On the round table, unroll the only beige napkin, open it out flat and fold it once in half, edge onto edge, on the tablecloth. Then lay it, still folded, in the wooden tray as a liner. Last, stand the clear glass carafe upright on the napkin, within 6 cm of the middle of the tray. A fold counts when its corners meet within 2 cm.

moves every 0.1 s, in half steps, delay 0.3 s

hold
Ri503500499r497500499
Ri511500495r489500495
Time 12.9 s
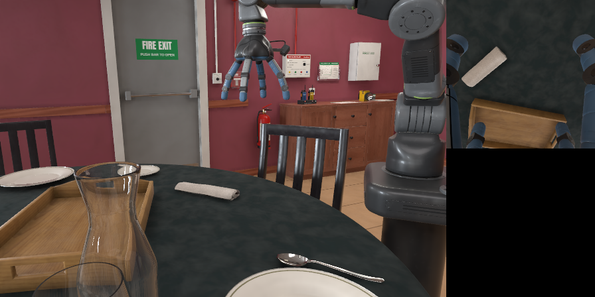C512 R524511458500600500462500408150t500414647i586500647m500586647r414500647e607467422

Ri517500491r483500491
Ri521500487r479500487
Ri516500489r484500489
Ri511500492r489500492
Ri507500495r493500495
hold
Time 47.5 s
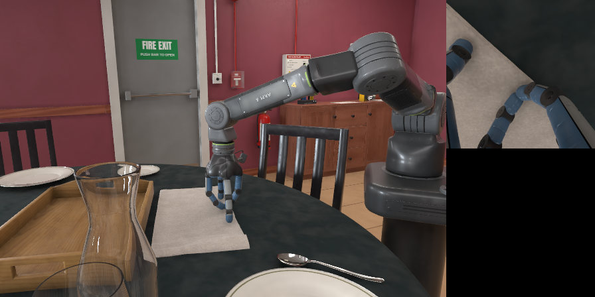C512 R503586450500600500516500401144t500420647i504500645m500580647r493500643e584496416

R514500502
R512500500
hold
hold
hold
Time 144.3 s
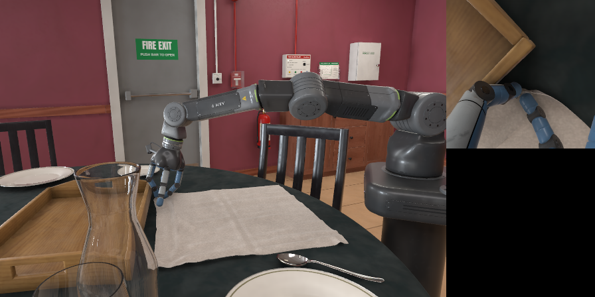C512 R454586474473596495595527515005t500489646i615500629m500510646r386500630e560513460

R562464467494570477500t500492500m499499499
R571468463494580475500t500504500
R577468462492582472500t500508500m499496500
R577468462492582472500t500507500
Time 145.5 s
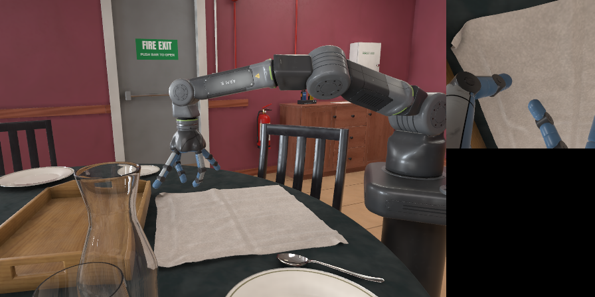C512 R478572462500600500573500432035t500474646i615500629m500525647r386500630e567499443

R472504522502466511500t500502499m500496498
R458508534504448515500t500510496i496500503m500484493r501500501
R451508541505436519500t500501500i500500501m500499500r499500499
R447510542507432521500t500506497i498500502m500491496r500499500
R446508544507430521500t500497502i502500499m500506503r498500498
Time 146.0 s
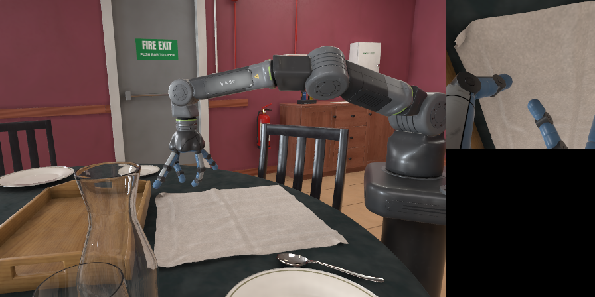C512 R476572464498600500579502438033t500475646i615500629m500524646r387500630e567499444

R446510544507430521500t500502499i500500501m500497499r499500499
R446508544507432521500t500508497i495500504m500489495r502500502
R454508537505440519500t500499501i500500499m500501501r498500498
R465506531504454515500t500496503i503500497m500508504r497500497
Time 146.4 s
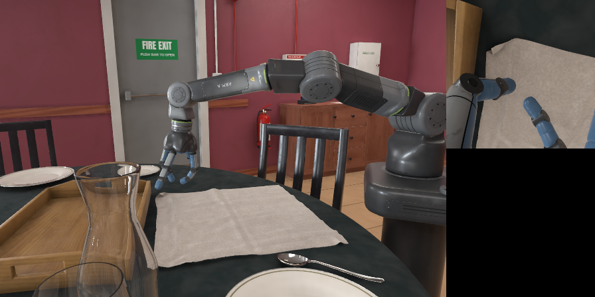C512 R467573471487599500595513473019t500481644i613500630m500516643r387500631e564501450

R478504521502472511500i504500496
Ri504500496r496500496
R496500501500496502500t500499500i504500496
Ri504500496r497500497
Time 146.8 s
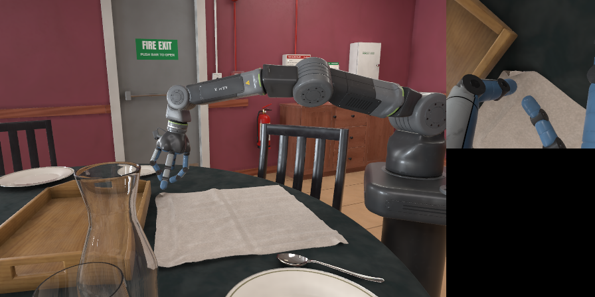C512 R459575477477597497597524510019t500481645i610500634m500516644r388500632e562505458

hold
hold
R494508489499500504500i505500495m500499499r497500497
R487516480499500506500t500507497i504500496m500489495r498500498
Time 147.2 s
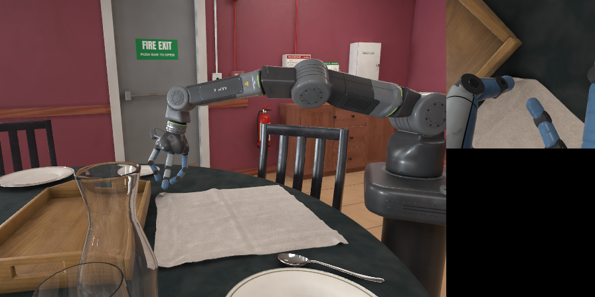C512 R458575479475597496595526515027t500478646i609500634m500522647r388500632e562505460

R486524475499500506500t500502500i505500495m500498500r497500497
R489528482499500504500t500503499i505500496m500495498
R492530489t500511495i502500498m500485492r499500499
R495530493t500499500i505500496m500501500r496500496
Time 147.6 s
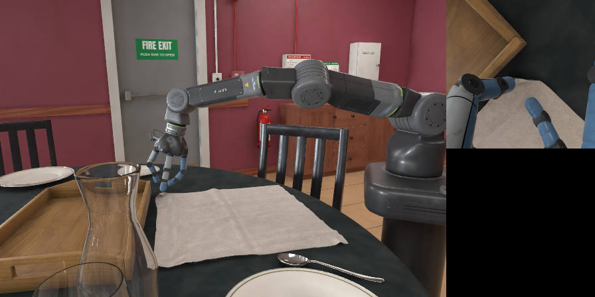C512 R456577476473596495595528515019t500482645i609500634m500517644r389500633e562505459

R496528497t500505498i502500498m500492497r498500498
R498524500t500494504i504500496m500509506r495500495
R500518500t500502500i502500498m500498500r496500497
Rt500496503i504500496m500508504r498500498
